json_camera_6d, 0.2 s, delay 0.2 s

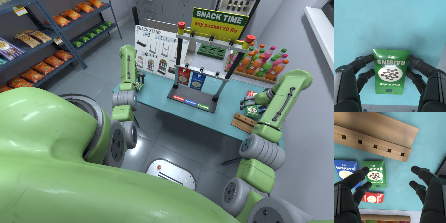R 497 -21 658, 4 37 93, -96 -24 13, 88, tips 19 -52 147, 18 52 147, -18 52 147, -18 -52 147. L -223 -199 847, 0 51 86, -40 79 -47, 70, tips 18 45 147, 18 -41 146, -18 -42 146, -18 44 147. Base. Camera 642, 0 -51 -86
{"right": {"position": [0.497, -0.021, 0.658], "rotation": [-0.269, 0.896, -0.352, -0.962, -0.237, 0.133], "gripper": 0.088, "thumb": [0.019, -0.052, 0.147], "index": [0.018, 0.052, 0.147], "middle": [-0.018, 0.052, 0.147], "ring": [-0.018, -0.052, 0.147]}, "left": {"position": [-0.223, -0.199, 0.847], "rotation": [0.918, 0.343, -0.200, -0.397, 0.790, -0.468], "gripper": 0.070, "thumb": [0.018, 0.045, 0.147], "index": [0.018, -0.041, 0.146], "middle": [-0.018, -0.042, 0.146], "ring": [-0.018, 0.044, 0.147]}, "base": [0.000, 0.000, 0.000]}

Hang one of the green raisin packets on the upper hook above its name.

{"right": {"position": [0.548, -0.028, 0.692], "rotation": [-0.274, 0.835, -0.477, -0.962, -0.234, 0.143], "gripper": 0.088, "thumb": [0.019, -0.052, 0.147], "index": [0.018, 0.052, 0.147], "middle": [-0.018, 0.051, 0.147], "ring": [-0.018, -0.052, 0.146]}, "left": {"position": [-0.223, -0.199, 0.847], "rotation": [0.918, 0.342, -0.201, -0.397, 0.789, -0.468], "gripper": 0.055, "thumb": [0.018, 0.040, 0.147], "index": [0.018, -0.032, 0.146], "middle": [-0.018, -0.033, 0.146], "ring": [-0.018, 0.034, 0.146]}, "base": [0.000, 0.000, 0.000]}
